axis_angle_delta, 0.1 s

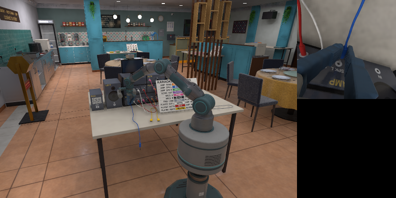R 597 470 854, 25 4 -97, -18 98 0, 10. Base. Camera -1010 593 1511, 92 -18 -36, -19 -98 -1

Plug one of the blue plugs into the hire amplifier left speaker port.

position: 0.0 0.0 0.0; gripper: 0.0
base: 0.0 0.0 0.0
